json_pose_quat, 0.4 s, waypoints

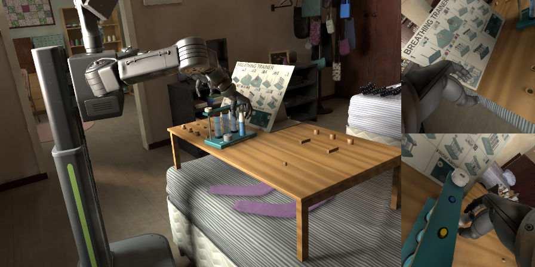R 575 -113 319, -4 -4 -100, 100 1 -4, 34, tips 13 16 104, 20 63 105, 5 63 105, -8 35 53, -18 34 47. L 538 281 352, 0 0 -100, -94 34 0, 43, tips 12 -12 104, 20 -67 105, 5 -67 105, -8 -34 55, -18 -33 50. Base. Camera 107 -1346 698, 22 92 -31, 96 -26 -10
{"right": {"position": [0.575, -0.113, 0.319], "rotation": [0.001, -0.703, -0.710, 0.030], "gripper": 0.034, "thumb": [0.013, 0.016, 0.104], "index": [0.020, 0.063, 0.105], "middle": [0.005, 0.063, 0.105], "ring": [-0.008, 0.035, 0.053], "little": [-0.018, 0.034, 0.047]}, "left": {"position": [0.538, 0.281, 0.352], "rotation": [0.000, -0.573, 0.820, -0.001], "gripper": 0.043, "thumb": [0.012, -0.012, 0.104], "index": [0.020, -0.067, 0.105], "middle": [0.005, -0.067, 0.105], "ring": [-0.008, -0.034, 0.055], "little": [-0.018, -0.033, 0.050]}, "base": [0.000, 0.000, 0.000]}

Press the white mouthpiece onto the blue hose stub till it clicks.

{"right": {"position": [0.577, -0.139, 0.376], "rotation": [0.000, -0.703, -0.710, 0.029], "gripper": 0.060, "thumb": [0.013, 0.003, 0.104], "index": [0.020, 0.076, 0.105], "middle": [0.005, 0.076, 0.105], "ring": [-0.008, 0.034, 0.055], "little": [-0.018, 0.034, 0.049]}, "left": {"rotation": [0.001, -0.569, 0.822, 0.000], "little": [-0.018, -0.033, 0.049]}, "base": [0.000, 0.000, 0.001]}
